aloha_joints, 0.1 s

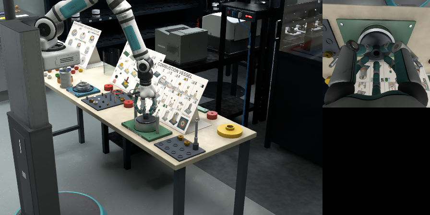R joints 50 50 108 4 22 -90, 380 -366 956, 2 1 -100, 80 60 2, 41, tips 0 -29 145, 26 -8 146, 17 23 146, -16 23 146, -26 -9 146. Torso joints 902. Base. Camera -840 -2004 1855, 58 72 -40, 78 -63 1
[0.865, 0.865, 1.891, 0.065, 0.376, -1.565, 0.26, 0.000, -0.029, 0.145, 0.026, -0.008, 0.146, 0.017, 0.023, 0.146, -0.016, 0.023, 0.146, -0.026, -0.009, 0.146, 0.902, 0.000, 0.000, 0.000]

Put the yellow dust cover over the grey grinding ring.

[0.866, 0.747, 1.937, 0.055, 0.450, -1.555, 0.40, 0.000, -0.040, 0.147, 0.038, -0.012, 0.147, 0.024, 0.033, 0.147, -0.024, 0.033, 0.147, -0.039, -0.013, 0.147, 0.902, 0.000, 0.000, 0.000]
